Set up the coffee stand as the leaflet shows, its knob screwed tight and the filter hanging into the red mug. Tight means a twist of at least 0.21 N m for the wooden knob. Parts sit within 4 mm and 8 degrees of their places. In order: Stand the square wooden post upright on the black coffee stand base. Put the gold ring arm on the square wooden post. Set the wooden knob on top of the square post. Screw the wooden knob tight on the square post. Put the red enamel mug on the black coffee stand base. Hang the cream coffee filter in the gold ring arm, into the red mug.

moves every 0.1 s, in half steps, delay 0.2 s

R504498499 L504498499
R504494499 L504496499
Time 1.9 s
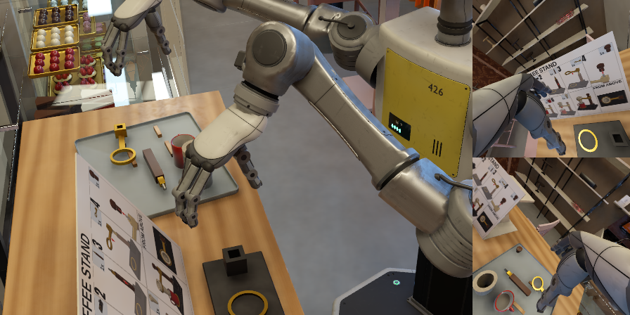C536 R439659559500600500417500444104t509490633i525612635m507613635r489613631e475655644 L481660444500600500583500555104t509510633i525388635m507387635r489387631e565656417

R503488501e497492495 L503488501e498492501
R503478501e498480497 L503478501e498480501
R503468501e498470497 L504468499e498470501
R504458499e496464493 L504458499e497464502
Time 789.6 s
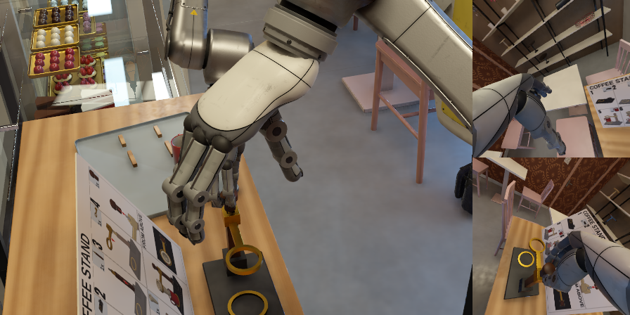C536 R483680471500600500473500404025t515530634i526570635m506571635r489544566e485583568 L491603374500600500583500556104t509510633i525388635m507387635r489387631e575600347

Rt500500499i500502500m500501500
Rt499497500i500505500m500505500
Rt499496500i500504500m500504500
hold
Ri500501500m500501500r500500502
Ri500501500r500500504
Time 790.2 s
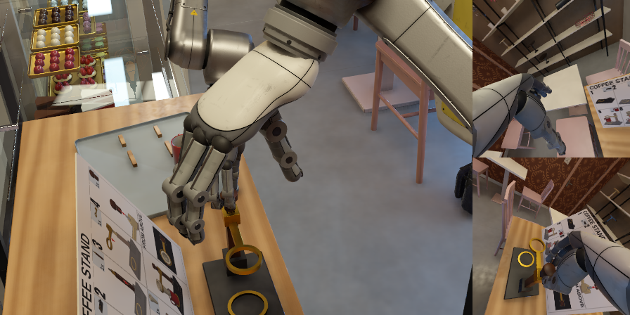C536 R483680471500600500473500404033t515526634i526575635m506575635r489544566e485583568 L491603374500600500583500556104t509510633i525388635m507387635r489387631e575600347

hold
Ri500501500m501501500r500500503
Rm501501501
Rt500502501i500497501m500498501
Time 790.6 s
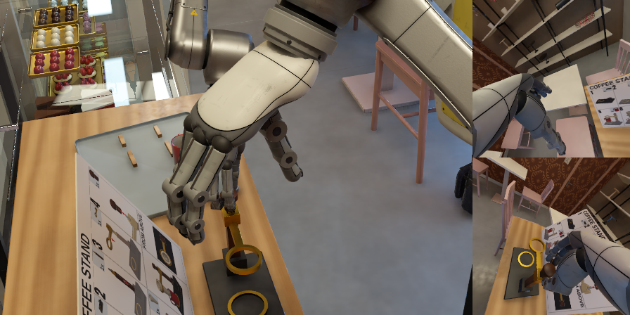C536 R483680471500600500473500404035t514525634i526576635m507576635r489544571e485583568 L491603375500600500583500556104t509510633i525388635m507387635r489387631e575600347

Rt501504500i500496500m500496500
Rt501504500i500495500m500495500
Rt501505500i500495500m500495500
Rm500496500
Rt500499500i500499500m500499500
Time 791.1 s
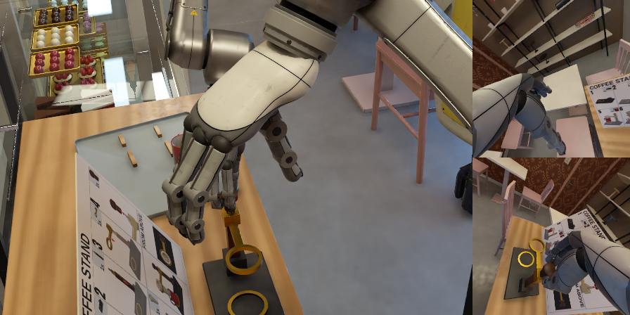C536 R483680471500600500473500404028t515528634i526572635m507573635r489544571e485583568 L491603374500600500583500556104t509510633i525388635m507387635r489387631e575600347

Rt500508498i499496498m500496498r500500499
Rt501516495i498493497m500492496r500500497
Rt502520494i498491497m499491496
Rt502521493i499491497m499491496r500500497
Rt501517495i499492498m500492497r500500497
Rt500513496i499494498m500494498r500500497
Rt500513496r500500497
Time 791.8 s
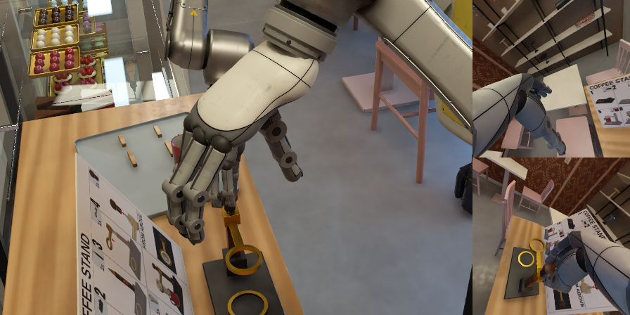C536 R483680471500600500473500404022t515531633i526569635m506569634r489544567e485583568 L491603375500600500583500556104t509510633i525388635m507387635r489387631e575600347

Rt500507498i499497499m500497499r500500499
Rt500501500i501500500m500499500r500500502
Rt500499500m500501500
Ri500501500
Rm500501500
Rt500500499i499502500m500501500
Rt500497500i500504500m500504500
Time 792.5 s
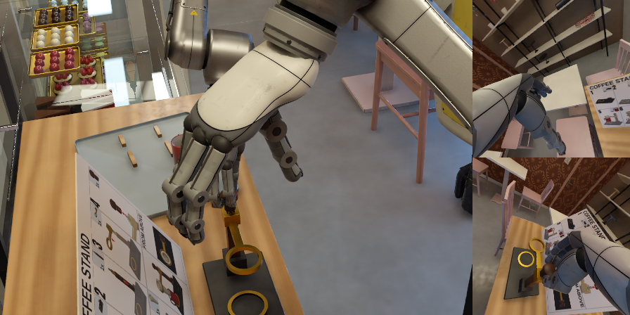C536 R483680471500600500473500404026t515529634i526570635m506571635r489544567e485583568 L491603374500600500583500556104t509510633i525388635m507387635r489387631e575600347

hold
hold
Ri500502500m500502500r500500502
Rt500499500i500502500r500500503
Rr500500503
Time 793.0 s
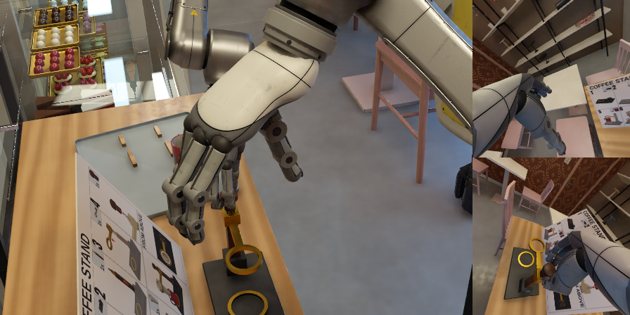C536 R483680471500600500473500404033t515526634i526574635m506575635r489544567e485583568 L491603374500600500583500556104t509510633i525388635m507387635r489387631e575600347

Rm500501500r500500502
Rt500499501r500500502
Rt500502501i500498501m500497501
Rt501504500i500497500m500496500
Rt501505500i500496500m500495500
Rt501505500i500495500m500495500
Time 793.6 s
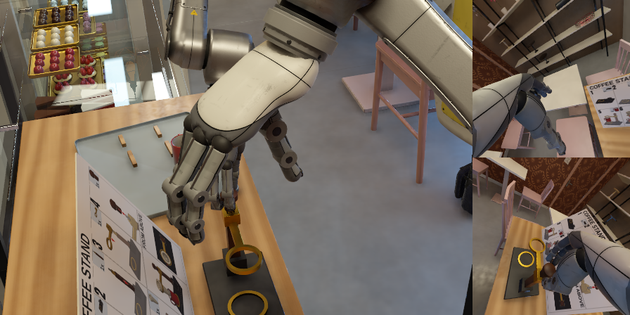C536 R483680471500600500473500404033t515526634i526575635m507575636r489544571e485583568 L491603374500600500583500556104t509510633i525388635m507387635r489387631e575600347

hold
Rt500503499i499499500m500499499
Rt501512496i499496498m500495497r500500497
Rt502520493i499493497m500491496
